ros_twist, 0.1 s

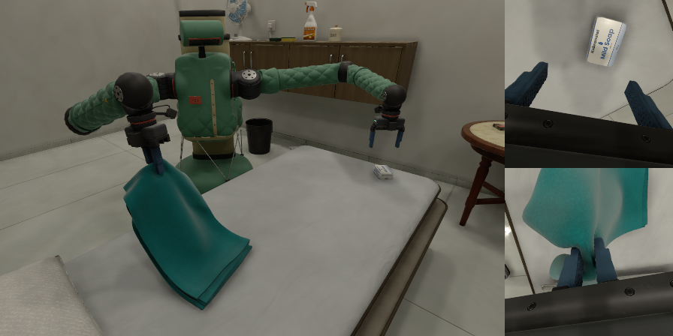R 947 -37 284, 7 11 -99, 52 84 14, 15. L 534 811 162, 0 0 -100, 9 100 0, 100. Camera 1639 199 614, -90 3 -44, 4 100 -2

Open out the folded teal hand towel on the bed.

right_twist: {linear: {x: 0.005, y: -0.005, z: 0.151}, angular: {x: -0.07, y: 0.01, z: 0.27}}
right_gripper: {position: 0.009}
left_twist: {linear: {x: 0.000, y: 0.000, z: 0.000}, angular: {x: 0.00, y: 0.00, z: 0.00}}
left_gripper: {position: 0.100}
